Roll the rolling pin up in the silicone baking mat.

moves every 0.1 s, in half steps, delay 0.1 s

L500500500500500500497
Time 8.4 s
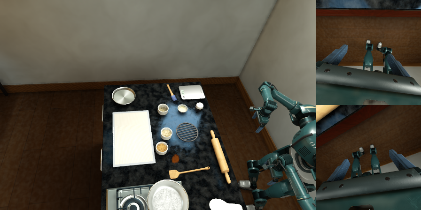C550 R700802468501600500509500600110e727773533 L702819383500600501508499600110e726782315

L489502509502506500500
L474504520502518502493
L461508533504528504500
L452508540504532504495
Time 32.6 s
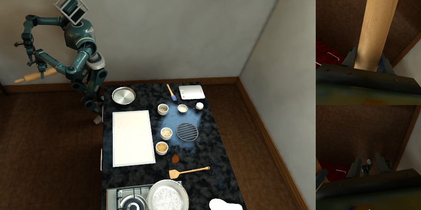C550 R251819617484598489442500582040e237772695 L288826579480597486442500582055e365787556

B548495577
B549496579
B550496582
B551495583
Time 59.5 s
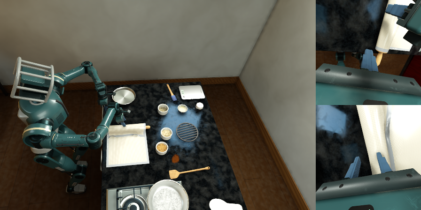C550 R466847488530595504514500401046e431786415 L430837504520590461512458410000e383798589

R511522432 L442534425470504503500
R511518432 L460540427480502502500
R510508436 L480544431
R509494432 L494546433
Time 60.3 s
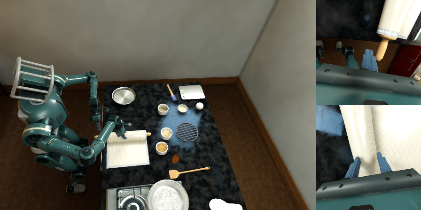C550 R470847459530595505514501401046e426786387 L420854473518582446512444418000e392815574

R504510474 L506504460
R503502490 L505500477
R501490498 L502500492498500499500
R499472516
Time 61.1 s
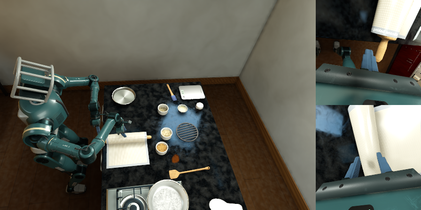C550 R469840467529596504514500401046e428782394 L421854468518582446512443418000e395817569

R493500563
R495502536
hold
R500500500
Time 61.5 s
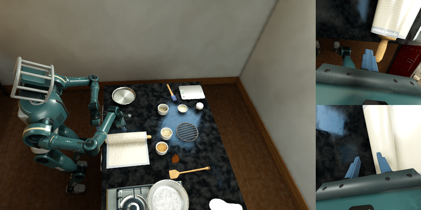C550 R468841475529596504514499401046e430783402 L421854468518582446512443418000e395817569

hold
hold
hold
R501516498
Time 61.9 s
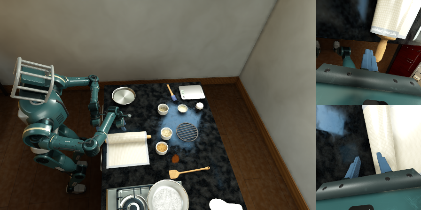C550 R468840475529596504514500401046e430783402 L421854468518582446512443418000e395817569

R501534496
R501542496
R504536495 L501500498
R504518487 L501500492
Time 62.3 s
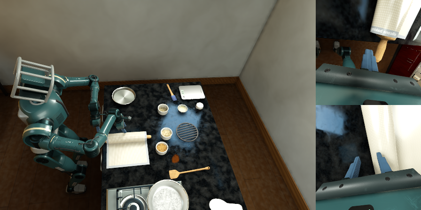C550 R468847475529596504514500401046e430785401 L421854468518582446512443418000e395817569

R503502476e497496476 L504500482
R505494458e491488462 L505500472
R507498439 L505500466
R510504430 L503500463
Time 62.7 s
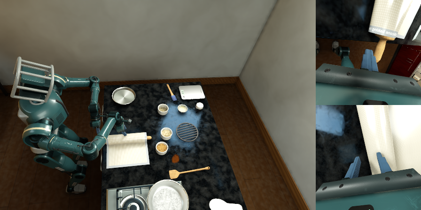C550 R469847466530595504514500401046e428785394 L422854462518582446512443418000e398818564

R510512430 L505500464
R510520430 L505500464
R510524430 L506500460
R510516430 L506500460
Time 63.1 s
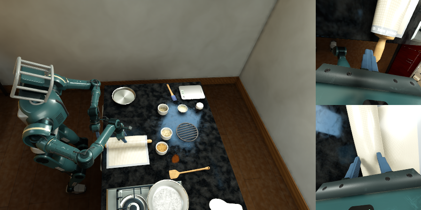C550 R471848453530595503514499401046e425785385 L422854456518582446512443418000e400819559

R511500432 L506500460
R511488432 L504500459
R508494433 L505500458e515496459
R507502452 L504500468
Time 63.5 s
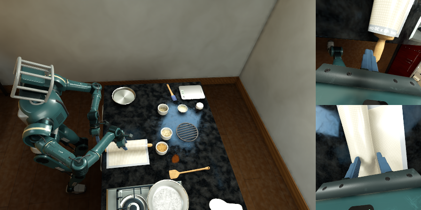C550 R474847437530595504514500401046e418785371 L424854446518582446512443418000e404819548

R504504474 L504500480
R501498490 L502500492
R501488498
R499472516
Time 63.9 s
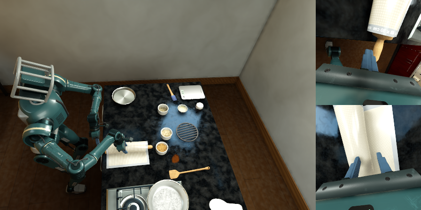C550 R474846433529596504514500401046e417785369 L425854443518582446512443418000e405819545

R495462534
R493472556
R490488570
R490498570
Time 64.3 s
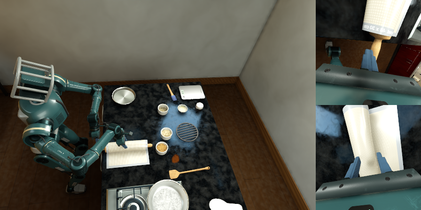C550 R473840444529596504514500401046e421782376 L425854443518582446512443418000e405819545

R492502558
R496502532
hold
R500500500
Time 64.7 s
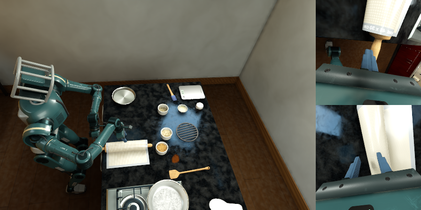C550 R471840452529596504514500401046e424782382 L425854443518582446512443418000e405819545

hold
R499504502
R499518510
R496532518
R496538520e509510519
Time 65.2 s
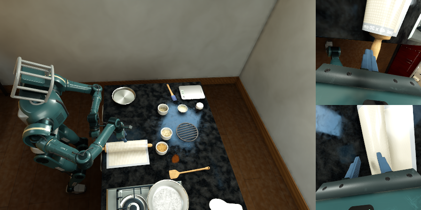C550 R471842453529596504514500401046e424783383 L425854443518582446512443418000e405819545

R497536516
R500518500
R502502482
R504494459
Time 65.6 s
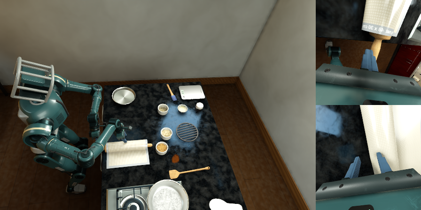C550 R471848455529596504514500401046e425785384 L425854443518582446512443418000e405819545

R507494445 L501500498
R509500440 L501500490
R509506438 L502500482
R509514438 L504500474
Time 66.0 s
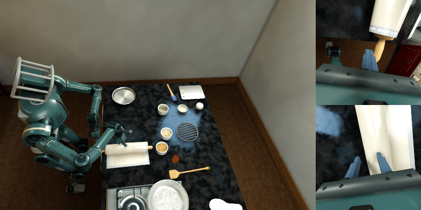C550 R472847444530595504514500401046e420784375 L425854442518582446512443419000e406819543

R509520438 L505500470
R509520438 L506500466
R507516439 L505500464
R508504442 L505500466
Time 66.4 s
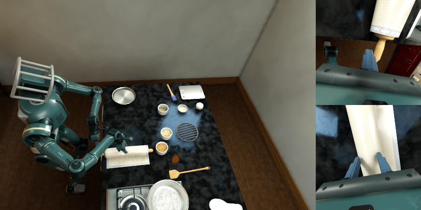C550 R474849431529596503514499401046e415786367 L426854435518582446512443418000e407819536

R507492437 L502500467
R508496435 L503500463
R509502440 L506500462
R506506456 L505500470
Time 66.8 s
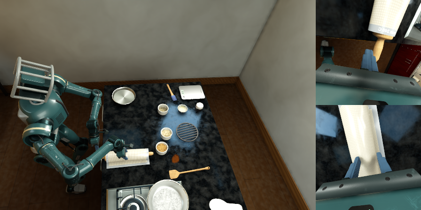C550 R476847419530595505514500401046e409785360 L426854427518582446512443418000e408819529

R503504476 L504500482e504492482
R502498492 L502500492
R500486500
R498470514
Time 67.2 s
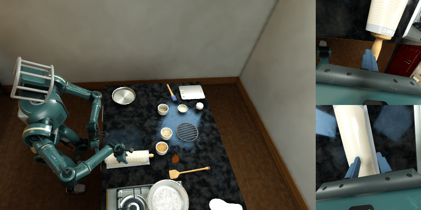C550 R477846414529596504514500401046e408785359 L427854424518582446512443418000e408818526

R495462534
R493474556e526482529
R492490571
R490500570
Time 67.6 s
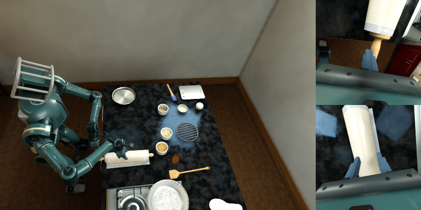C550 R475840423529596504514500401046e413782364 L427854424518582446512443418000e408818526

R492502558
R494502532
R499500510
hold
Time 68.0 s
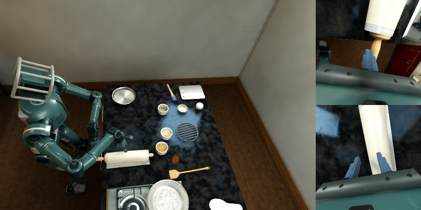C550 R474840433529596504514500401046e416782369 L427854424518582446512443419000e408818526

hold
R500528500500500500497
R500550500
R501540492
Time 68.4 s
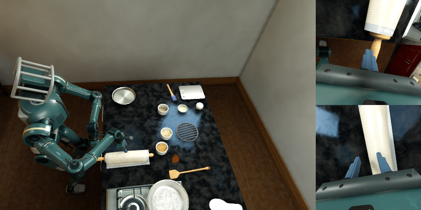C550 R474846433529596504514500401043e416784369 L427854424518582446512443419000e408818526

R503512478
R506504456
R509506438 L501500498
R510514430 L502502486
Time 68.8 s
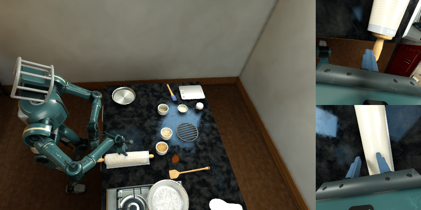C550 R475847427530595504514499401043e415785366 L427854424518582446512443419000e408818526

R510520430 L505502472
R510516428 L505500464
R510506430 L506500462
R509494425 L505498458
